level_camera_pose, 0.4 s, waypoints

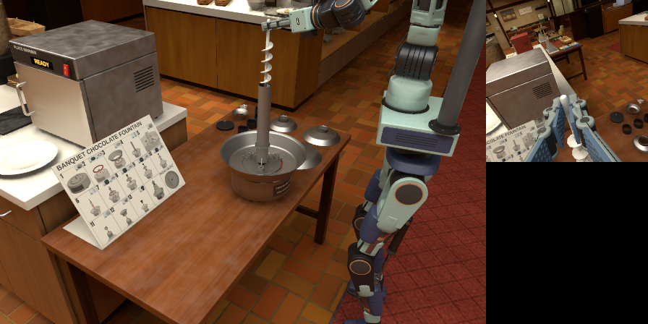R 85 309 1248, -67 31 68, 71 0 70, 8. Base. Camera 923, 1 54 84, 100 -1 0
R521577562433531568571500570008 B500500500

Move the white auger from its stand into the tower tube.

R521580562433531568571500570000
